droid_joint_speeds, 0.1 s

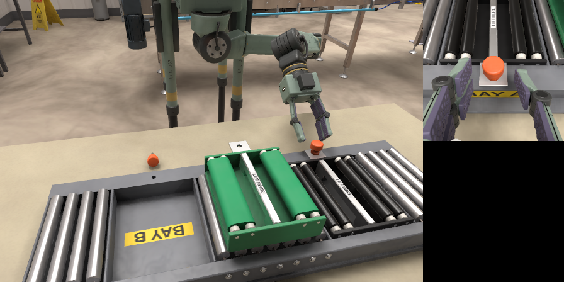R joints -96 83 74 140 120 66 133, 692 147 915, 80 0 -60, 0 -100 0, 49. Torso joints 577. Base. Camera 1212 -212 1307, -79 17 -58, 21 98 1

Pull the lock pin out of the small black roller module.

[0.11, -0.05, 0.09, -0.12, 0.15, -0.09, 0.00, 0.59, 0.000, 0.000, 0.000, 0.00]
